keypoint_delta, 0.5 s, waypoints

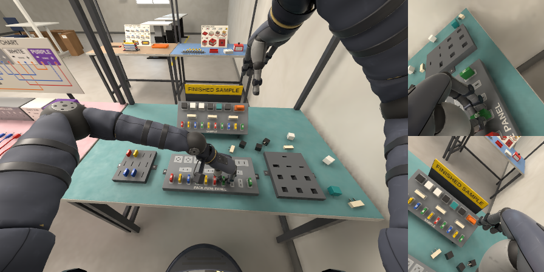R 124 151 362, 0 100 0, 0 0 100, 96, tips 15 -12 123, 21 106 124, 4 106 125, -13 107 122, -28 104 102. L 79 503 258, 2 100 0, -100 2 4, 3, tips 15 -38 124, 25 -55 125, 5 -56 125, -10 -43 56, -22 -41 51. Base. Head 0 45. Camera 550, 0 71 71, 100 0 0

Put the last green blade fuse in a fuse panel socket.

R500500499t500500500 L500501500495500501505500500t500503500i500497500m500497500r500500500l500500500 B500500500
